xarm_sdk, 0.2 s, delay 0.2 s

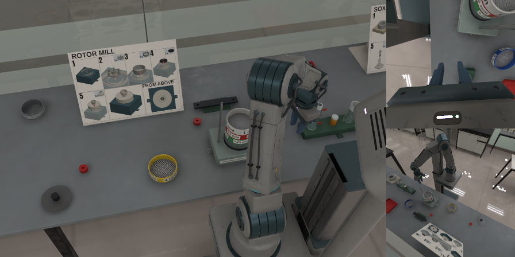R -186 -327 202, 0 0 -100, 20 -98 0, 30. Base. Camera 332 424 1238, -12 -61 -78, -98 20 0
arm.set_servo_cartesian([-185.7, -326.6, 201.7, 179.8, -0.1, 11.4])
arm.set_gripper_position(234)
base.move(0.0, 0.0, 0.0)

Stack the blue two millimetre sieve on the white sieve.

arm.set_servo_cartesian([-199.1, -414.0, 191.7, 179.9, -0.1, 4.9])
base.move(-0.1, 0.0, 0.0)
